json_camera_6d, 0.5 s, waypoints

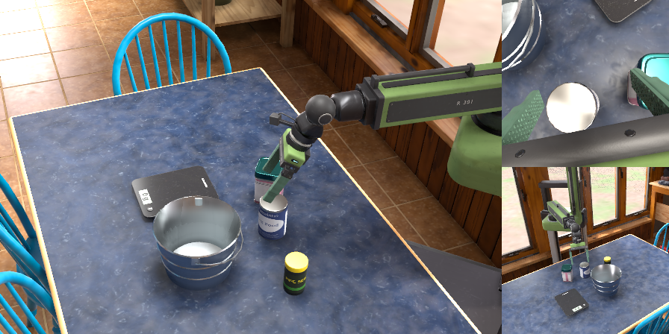R 46 40 1738, -47 69 55, 1 -62 78, 110. Camera 2036, 3 -77 -64
{"arm": {"position": [0.046, 0.040, 1.738], "rotation": [-0.883, -0.374, -0.284, 0.011, -0.621, 0.784], "gripper": 0.110}}

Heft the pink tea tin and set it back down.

{"arm": {"position": [0.041, -0.025, 1.827], "rotation": [-0.885, -0.455, -0.100, 0.230, -0.613, 0.756], "gripper": 0.110}}
